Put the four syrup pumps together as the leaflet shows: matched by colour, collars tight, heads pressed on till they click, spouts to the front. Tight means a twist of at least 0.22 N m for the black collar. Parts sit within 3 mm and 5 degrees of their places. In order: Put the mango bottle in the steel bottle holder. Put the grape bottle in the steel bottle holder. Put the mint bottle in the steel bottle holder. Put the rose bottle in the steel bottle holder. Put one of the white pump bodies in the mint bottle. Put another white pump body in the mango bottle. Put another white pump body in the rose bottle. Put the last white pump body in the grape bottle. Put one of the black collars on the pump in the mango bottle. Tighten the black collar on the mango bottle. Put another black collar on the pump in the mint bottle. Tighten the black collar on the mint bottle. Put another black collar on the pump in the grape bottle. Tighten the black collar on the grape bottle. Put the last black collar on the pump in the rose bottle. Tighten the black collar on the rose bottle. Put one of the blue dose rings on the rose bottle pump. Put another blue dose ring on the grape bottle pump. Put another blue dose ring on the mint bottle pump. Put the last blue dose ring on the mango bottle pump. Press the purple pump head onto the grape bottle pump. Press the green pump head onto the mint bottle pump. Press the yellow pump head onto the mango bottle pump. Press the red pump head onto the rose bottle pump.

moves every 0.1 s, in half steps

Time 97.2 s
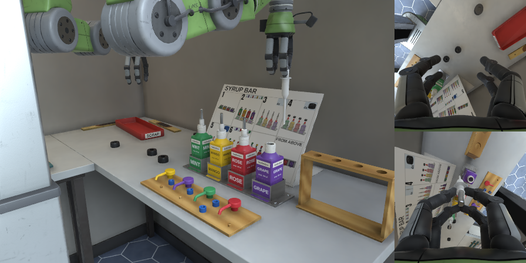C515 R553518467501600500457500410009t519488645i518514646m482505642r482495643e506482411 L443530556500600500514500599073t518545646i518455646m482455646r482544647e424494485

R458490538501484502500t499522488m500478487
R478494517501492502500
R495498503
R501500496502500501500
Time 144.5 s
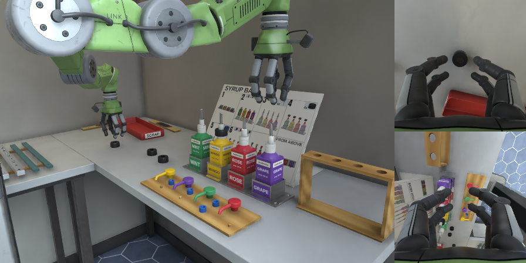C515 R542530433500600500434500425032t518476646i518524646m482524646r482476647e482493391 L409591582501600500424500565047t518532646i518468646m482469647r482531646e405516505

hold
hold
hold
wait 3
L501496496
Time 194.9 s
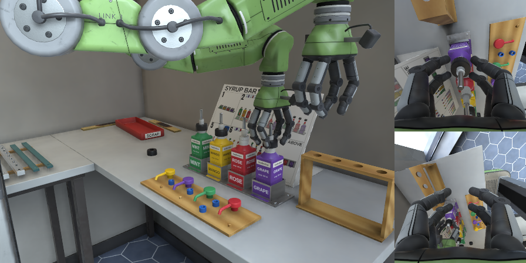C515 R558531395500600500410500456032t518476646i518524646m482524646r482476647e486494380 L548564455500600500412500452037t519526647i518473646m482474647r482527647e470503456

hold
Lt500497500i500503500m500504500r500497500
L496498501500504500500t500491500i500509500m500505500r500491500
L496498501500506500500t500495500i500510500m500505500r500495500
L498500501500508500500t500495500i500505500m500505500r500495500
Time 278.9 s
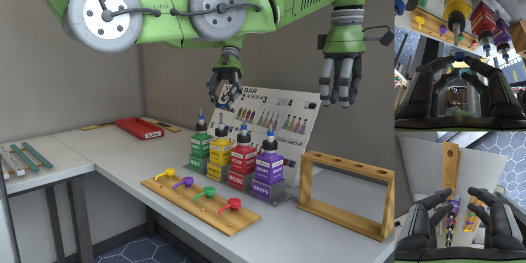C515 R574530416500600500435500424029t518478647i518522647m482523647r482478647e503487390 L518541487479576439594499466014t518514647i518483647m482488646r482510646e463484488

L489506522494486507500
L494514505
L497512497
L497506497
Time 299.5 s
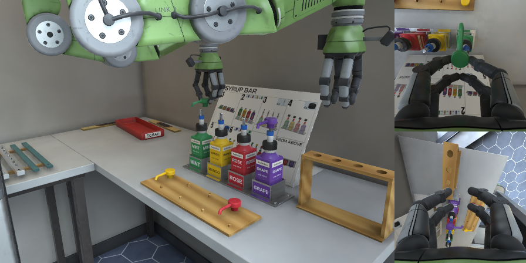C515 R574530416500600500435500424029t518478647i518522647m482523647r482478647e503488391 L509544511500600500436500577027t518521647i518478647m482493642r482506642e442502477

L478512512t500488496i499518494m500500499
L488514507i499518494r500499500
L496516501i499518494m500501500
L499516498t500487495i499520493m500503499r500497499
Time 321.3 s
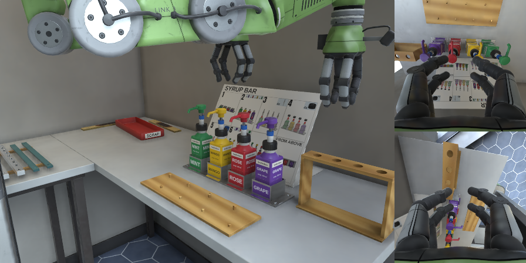C515 R574530416500600500435500424029t518478647i518522647m482523647r482478647e503488391 L524523475500600500435500576044t518530647i518470647m482470646r482530646e452488464

hold
hold
hold
hold
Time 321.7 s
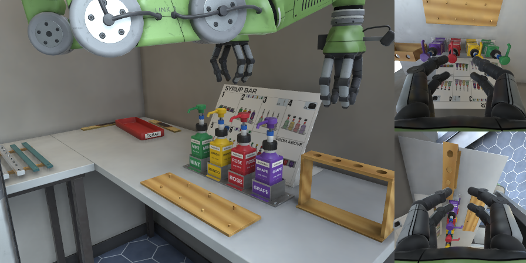C515 R574530416500600500435500424029t518478647i518522647m482523647r482478647e503488391 L524523475500600500435500576044t518530647i518470647m482470646r482530646e452488464

hold
hold
hold
hold
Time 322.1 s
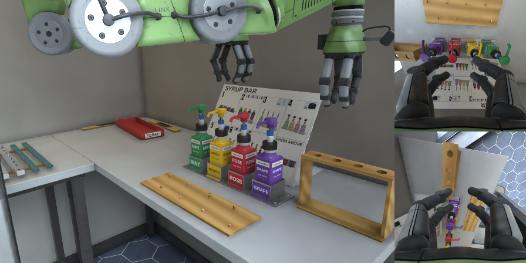C515 R574530416500600500435500424029t518478647i518522647m482523647r482478647e503488391 L524523475500600500435500576044t518530647i518470647m482470646r482530646e452488464

done
